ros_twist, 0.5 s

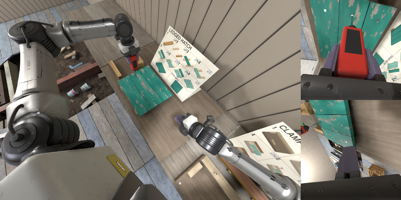R 377 -2 205, 19 68 -71, -19 -68 -71, 0. L 470 408 252, -4 -14 -99, 96 -27 0, 42. Base. Head 41 68. Camera 203 37 707, 28 25 -93, 66 -75 0

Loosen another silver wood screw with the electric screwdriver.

right_twist: {linear: {x: 0.000, y: 0.000, z: 0.000}, angular: {x: 0.00, y: 0.00, z: 0.00}}
right_gripper: {position: 0.000}
left_twist: {linear: {x: 0.000, y: -0.001, z: -0.037}, angular: {x: 0.00, y: 0.00, z: 0.00}}
left_gripper: {position: 0.031}
cmd_vel: {linear: {x: 0.000, y: 0.000}, angular: {z: 0.000}}
head: {pan: 0.00, tilt: 0.00}
